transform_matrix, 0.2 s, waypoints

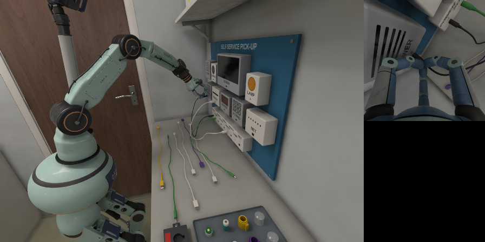R 611 359 211, 57 -1 -82, -82 2 -57, 2, tips 0 -10 131, 9 2 134, -8 1 135. Base. Camera 319 -678 539, 12 90 -42, 98 -17 -9
matrix: -0.023 -0.820 0.572 0.611 -1.000 0.023 -0.007 0.359 -0.007 -0.572 -0.820 0.211; gripper: 0.002; thumb: 0.000 -0.010 0.131; index: 0.009 0.002 0.134; middle: -0.008 0.001 0.135
base: 0.000 0.000 0.000

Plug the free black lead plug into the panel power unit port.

matrix: -0.016 -0.819 0.574 0.615 -1.000 0.018 -0.003 0.358 -0.008 -0.574 -0.819 0.211; gripper: 0.000; thumb: 0.000 -0.009 0.130; index: -0.002 -0.001 0.128; middle: 0.003 -0.002 0.128
